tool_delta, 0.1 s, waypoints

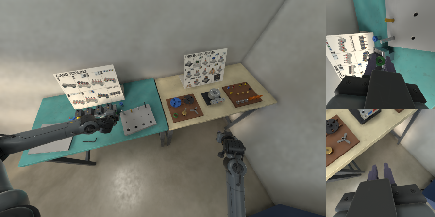R 380 690 216, 26 79 56, 95 -11 -29, 20. L -342 681 360, -20 68 70, -4 71 -70, 27. Base. Head 15 60. Camera 1674, 0 86 51, 100 0 0

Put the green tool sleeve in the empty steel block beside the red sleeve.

R500500500500500500500 L492509497503500514473 B500500500 E497500
